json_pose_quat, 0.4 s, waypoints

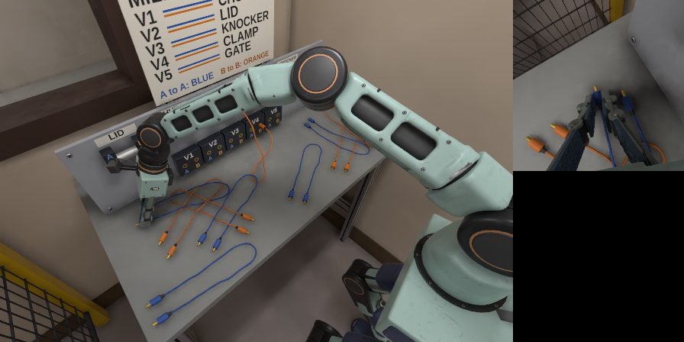R 688 291 826, 17 37 -91, 91 -41 0, 12. Camera 179 384 1420, 46 -51 -72, -77 -64 -4
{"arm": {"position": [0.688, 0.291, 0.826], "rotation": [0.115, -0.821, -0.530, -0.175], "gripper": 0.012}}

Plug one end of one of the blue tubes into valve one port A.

{"arm": {"position": [0.682, 0.292, 0.837], "rotation": [0.115, -0.822, -0.530, -0.175], "gripper": 0.000}}
